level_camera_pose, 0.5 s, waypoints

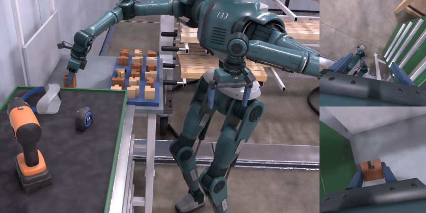R -373 735 1418, -35 93 1, 2 0 100, 48. L 254 592 1013, 0 100 0, -98 0 -20, 110. Base. Camera 825, 2 52 85, 100 -4 0
R407684604465593501502500600048 L563648503500600500402500480110 B500500500

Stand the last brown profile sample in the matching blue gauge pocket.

R439677642465594501501500600043
